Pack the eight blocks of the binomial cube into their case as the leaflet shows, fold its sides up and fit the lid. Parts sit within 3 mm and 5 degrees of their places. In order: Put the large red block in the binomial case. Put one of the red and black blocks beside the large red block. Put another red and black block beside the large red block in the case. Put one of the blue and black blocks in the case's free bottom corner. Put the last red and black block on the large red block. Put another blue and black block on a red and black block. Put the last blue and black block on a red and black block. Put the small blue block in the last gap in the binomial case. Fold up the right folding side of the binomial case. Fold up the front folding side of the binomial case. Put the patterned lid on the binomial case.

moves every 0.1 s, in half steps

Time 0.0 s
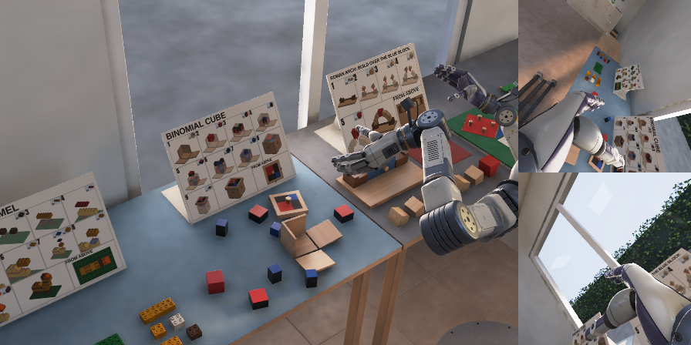C539 R653783721406483471481457588096t515488623i521606624m504606625r487607622l472604602e743868682 L563764611431534564554465576096t515512623i521394624m504394625r487393622l472396602e607750520

hold
R500496500 L500496500
R500488500e500488500 L500488500e500488500
R500476500e502476499 L500476500e500476500
R500464500e503462498 L500466500e498464501
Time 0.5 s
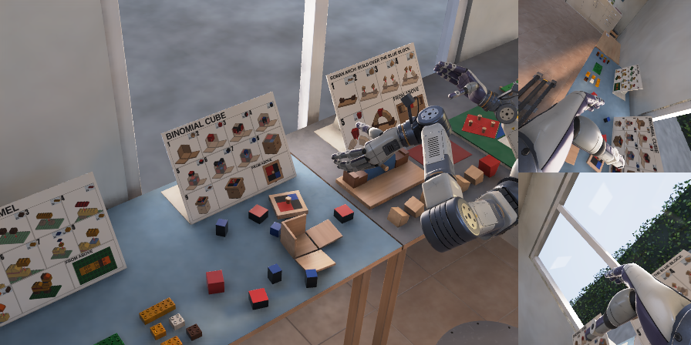C539 R653779721406483471481457588096t515488623i521606624m504606625r487607622l472604602e743865682 L563760611431534564554465576096t515512623i521394624m504394625r487393622l472396602e607748520

R500456500e500456500 L500456500e500456500
R500446500e493452504 L500446500e503450501
R500444500e492454506 L500444500e504450499
R500448500e495454503 L500450500e503454501
R500456500e500456500 L500454500e500456500
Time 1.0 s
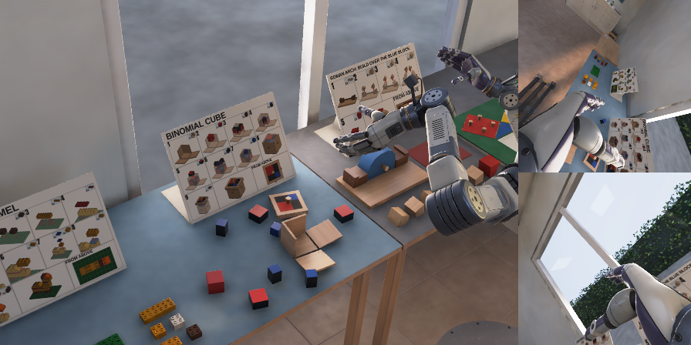C539 R653767721406483471481457588096t515488623i521606624m504606625r487607622l472604602e741853683 L563748611431534564554465576096t515512623i521394624m504394625r487393622l472396602e608736520

R500460500e503458498 L500460500e498458501
R500460500e502456499 L500458500e500456500
R500456500e500456500 L500456500e500456500
R500454500e498456501 L500454500e500456500
R500458500e500456500 L500458500e500458500
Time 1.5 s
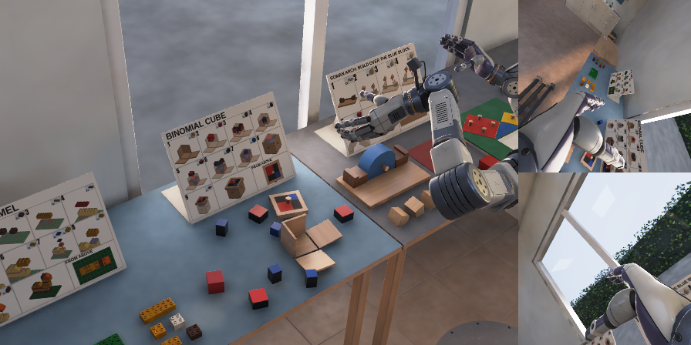C539 R653755721406483471481457588096t515488623i521606624m504606625r487607622l472604602e742842683 L563736611431534564554465576096t515512623i521394624m504394625r487393622l472396602e608724520

R500460500e502458499 L500460500e500458500
R500460500e502458499 L500458500e500458500
R500458500e500458500 L500458500e500458500
R500456500e500458500 L500456500e500458500
R500458500e500458500 L500458500e500458500
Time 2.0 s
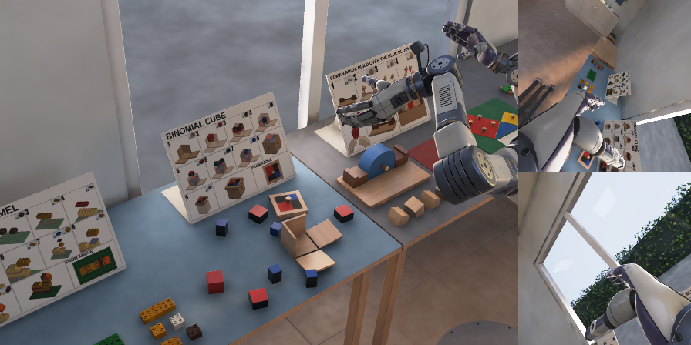C539 R653744721406483471481457588096t515488623i521606624m504606625r487607622l472604602e742831683 L563725611431534564554465576096t515512623i521394624m504394625r487393622l472396602e608714520

R500460500e502458499 L500460500e500458500
R500460500e501458497 L500460500e500458500
R500464500e505458497 L500464500e497460499
R500472500e510464493 L500472500e496466501
R500486500e508478494 L500486500
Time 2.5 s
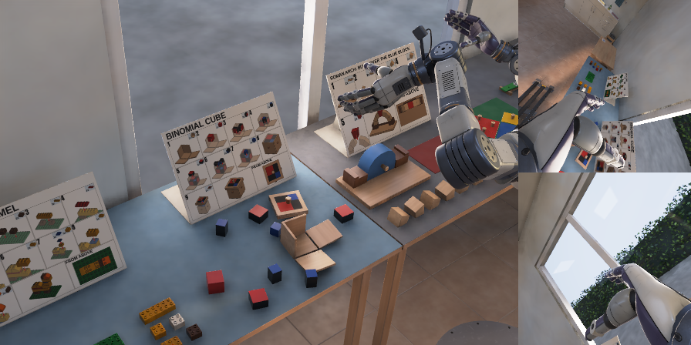C539 R653736721406483471481457588096t515488623i521606624m504606625r487607622l472604602e743821682 L563716611431534564554465576096t515512623i521394624m504394625r487393622l472396602e607703520

hold
hold
hold
hold
hold
hold
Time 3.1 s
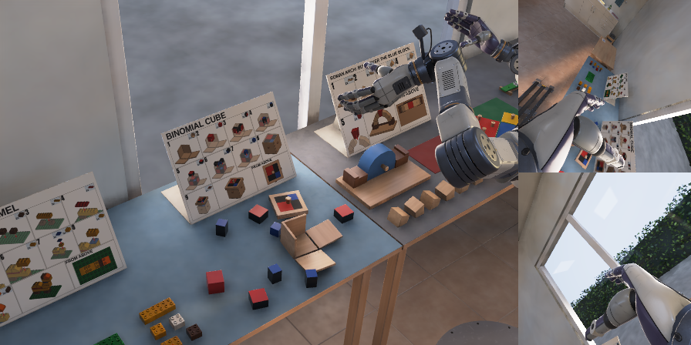C539 R653735721406483471481457588096t515488623i521606624m504606625r487607622l472604602e743820682 L564716611431534564554465576096t515512623i521394624m504394625r487393622l472396602e607703520

B500504500
B500510501
B500517502
B501523503
B501530504
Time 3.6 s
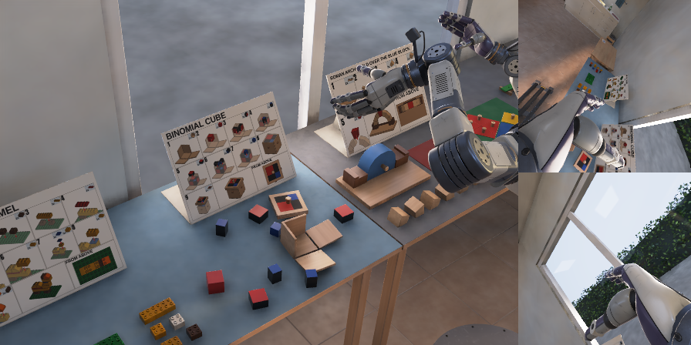C539 R646735716406483470480457588096t515488623i521606624m504606625r487607622l472604602e737820678 L557716606431534564554465577096t515512623i521394624m504394625r487393622l472396602e602703516

B500536505
B501542505
B502547505
B502552506
B502557507
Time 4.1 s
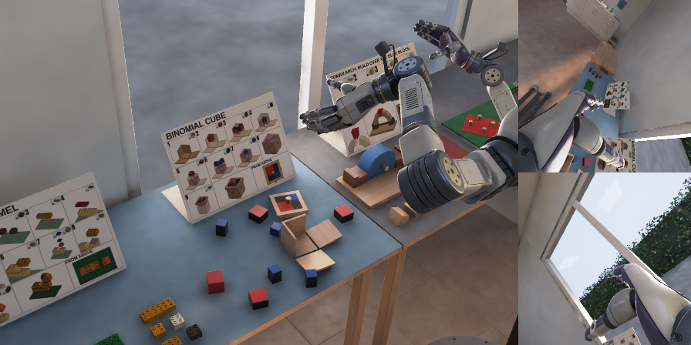C539 R624736700407483468478457588096t515488623i521606624m504606625r487607622l472604602e717820665 L537716588430534562552465578096t515512623i521394624m504394625r487393622l472396602e585703501

B502562508
B503565508
B504568508
B504570508
B505572509
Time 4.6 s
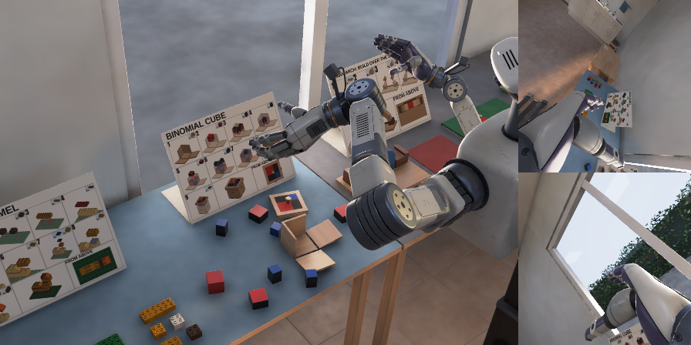C539 R591735677408483466476457587096t515488623i521606624m504606625r487607622l472604602e687820646 L508716563428534560550465579096t515512623i521394624m504394625r487393622l472396602e560703477

B505574509
B505574509
B507574509
B507575509
B507574509
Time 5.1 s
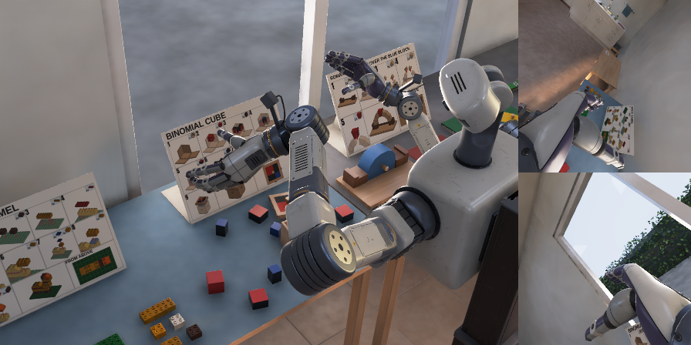C539 R555736652409483463473457586096t515488623i521606624m504606625r487607622l472604602e652820623 L476716535426534558547465581096t515512623i521394624m504394625r487393622l472396602e530703451

B508571508
B508569508
B507566508
B507563508
B508558507
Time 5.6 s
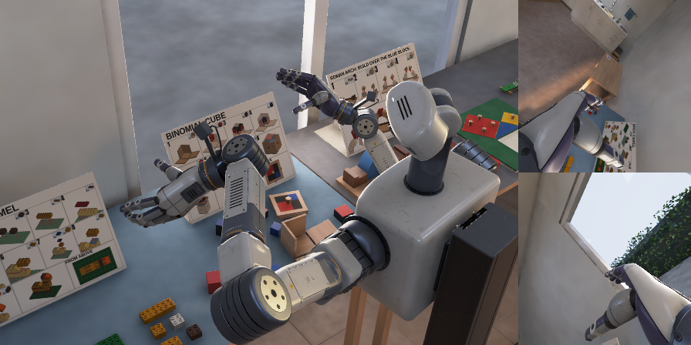C539 R523735628410483460470457585096t515488623i521606624m504606625r487607622l472604602e620820603 L447716509424534556545465582096t515512623i521394624m504394625r487393622l472396602e504703426

B508554507
B507549506
B506543505
B506538504
B505532504
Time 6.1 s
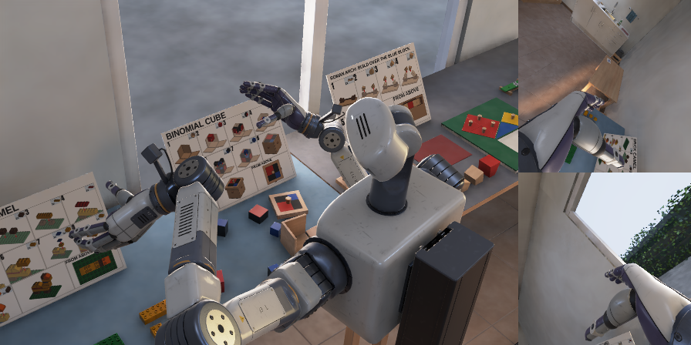C539 R502735614411483458469457585096t515488623i521606624m504606625r487607622l472604602e597820588 L429716493423534554543465583096t515512623i521394624m504394625r487393622l472396602e485703410

B504527504
B503520503
B502513501
B501506500
hold
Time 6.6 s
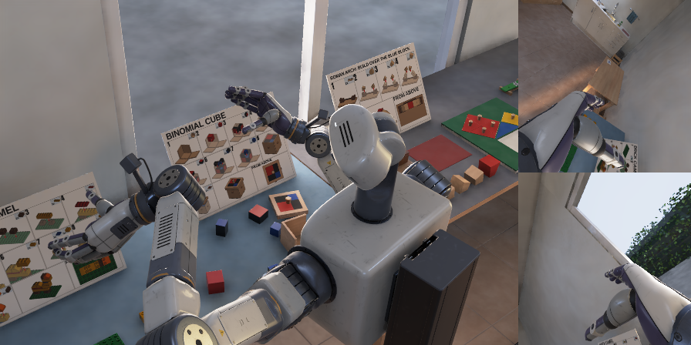C539 R493735608411483458468457584096t515488623i521606624m504606625r487607622l472604602e589820583 L421716486423534554543465583096t515512623i521394624m504394625r487393622l472396602e478703403

hold
hold
hold
hold
hold
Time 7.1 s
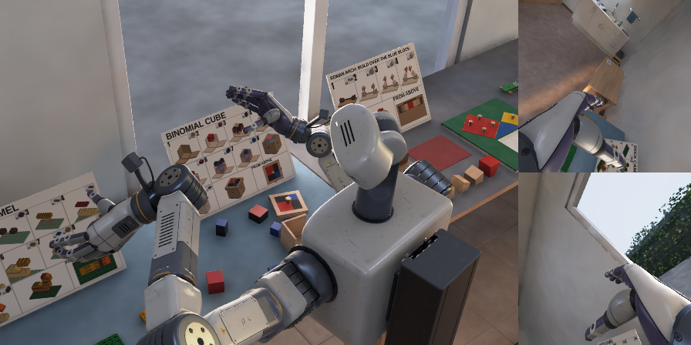C539 R494735608411483458468457584096t515488623i521606624m504606625r487607622l472604602e589820583 L421716487423534554543465583096t515512623i521394624m504394625r487393622l472396602e478703403

hold
hold
Rm500497500
Ri498500500m500480498r500487501l500497502
Ri496500500m501453483r500460494l502476507
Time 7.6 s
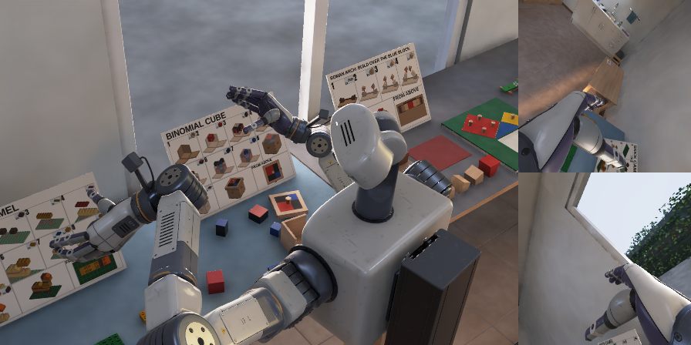C539 R494735608411483458468457584096t515488623i521606624m504601625r487604622l472604603e589820583 L421716487423534554543465583096t515512623i521394624m504394625r487393622l472396602e478703403

Ri495500500m502444459r502439468l506444494
Rm502460454r503448451l507438465
Ri498500500m501483466r502474452l505461454
Rr501495473l502489463
Rl500500487
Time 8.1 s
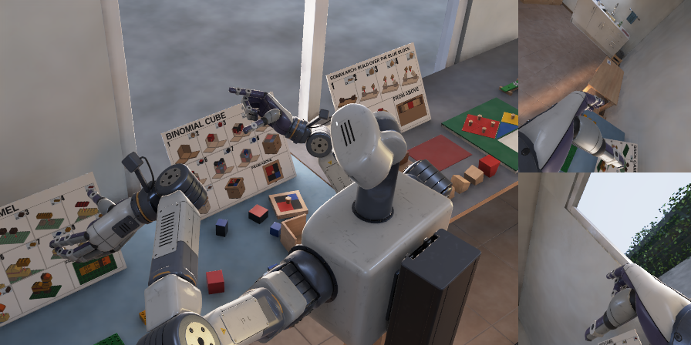C539 R494735608411483458468457584071t515488623i516605624m506543575r490540568l479538563e589820583 L421716487423534554543465583096t515512623i521394624m504394625r487393622l472396602e478703403

Rr500500498l501500498
Rr500500499l501500498
R502494499498498504500l500501497
R504486495491494508500e500500500
R506478491486490514500e498500501
R509470489480486520500e497500499
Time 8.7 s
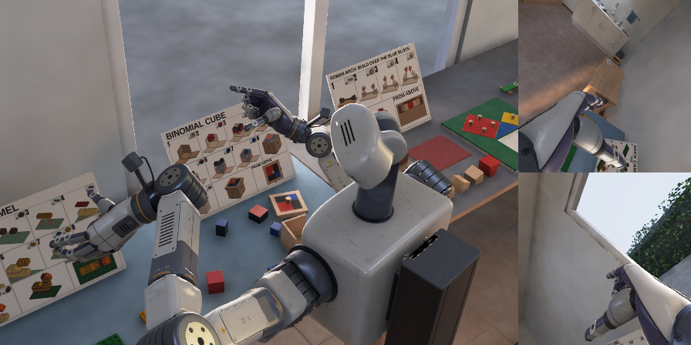C539 R495733607414476455467459585072t515488623i516605624m506543575r490540566l478539560e588820583 L421716487423534554543465583096t515512623i521394624m504394625r487393622l472396602e478703403

R515464490473482525500e497500499
R519458490468478531500e497500499
R525454491464474536500e496500501
R532450493459468539500e494500499
R539448501452462544500e494498499
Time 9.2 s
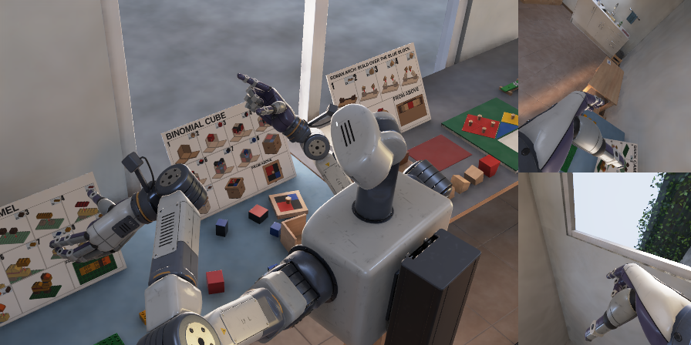C539 R501720605436440452458475587072t515488623i516605624m506543575r490540566l478539560e587820583 L421716487423534554543465583096t515512623i521394624m504394625r487393622l472396602e478703403

R545452506448458549500e494498499
R550456515443454552500e493500500
R554464524438448555500e493500500
R557474532437442561500e491498501
R555490547432438564500e493498500
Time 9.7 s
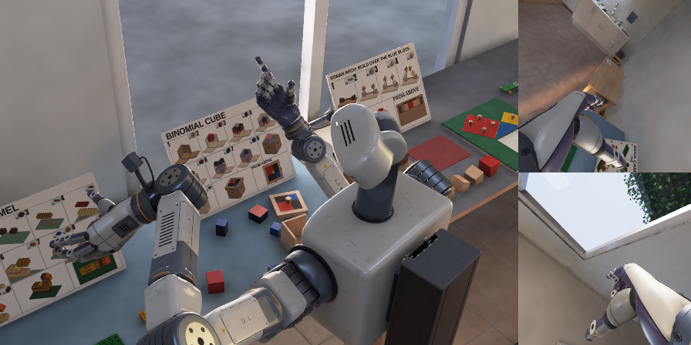C539 R516709610490403477431490572072t515488623i516605624m506543575r490540566l478539560e585820582 L421716487423534554543465583096t515512623i521394624m504394625r487393622l472396602e478703403

R555504555433436569500e491498501
R547524560431436570500e490500499
R539544566429436573500e489500498
R527562566426438577500e486498497
R515580562425440583500e486498497
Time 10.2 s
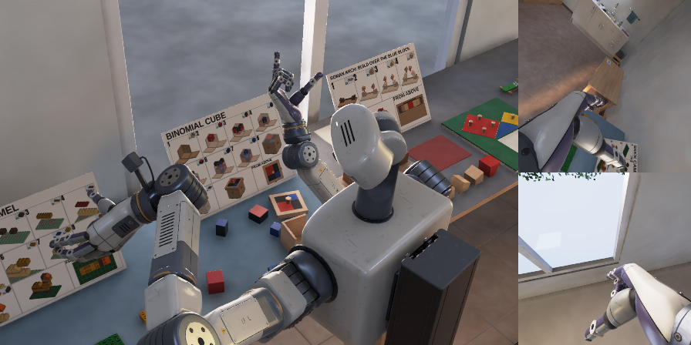C539 R529715627540417539411475538072t515488623i516605624m506543575r490540566l478539560e583820582 L421716487423534554543465583096t515512623i521394624m504394625r487393622l472396602e478703403

R502598554425444583500e486498497
R492612542426450585500e488500496
R482624527424460584500e485500496
R472630512424468584500e483498497
R457626493426470580500e487496502
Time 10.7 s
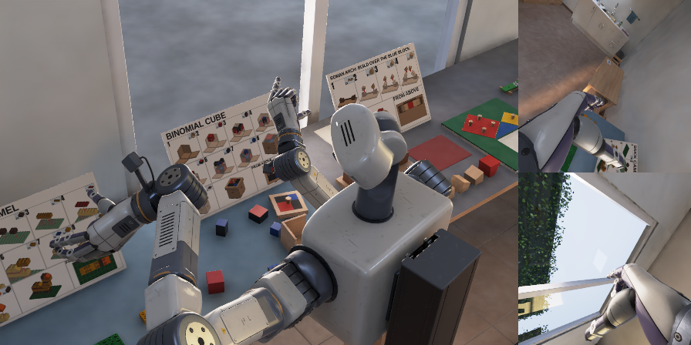C539 R528746640544498590431435532072t515488623i516605624m506543575r490540566l478539560e581819581 L421716487423534554543465583096t515512623i521394624m504394625r487393622l472396602e478703403

R436610475432466571500e492492513
R415590462441462563500e498486526
R406578452445460555500e500482533
R411572446447464550500e503482537
R423572441444470542500e504482536
